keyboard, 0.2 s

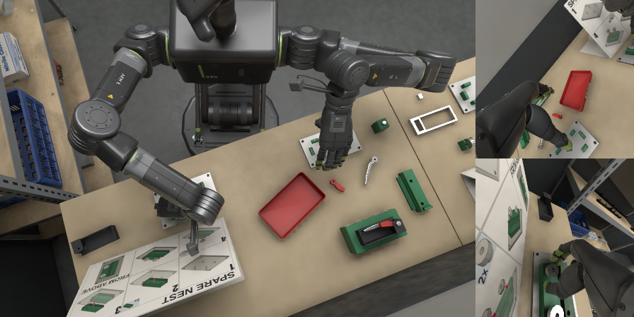R -179 958 65, 0 100 0, -99 0 14, 40, tips 15 19 124, 24 74 125, 6 74 125, -10 40 66, -21 39 60. L 213 806 230, 0 100 0, -1 0 100, 96, tips 15 12 123, 21 -106 124, 4 -106 125, -13 -107 122, -28 -104 102. Base. Camera 1009, 0 97 23, 100 0 0

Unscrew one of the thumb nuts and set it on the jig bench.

R> x9 thumb -1 6 0 index 0 -5 0 middle 0 -5 0
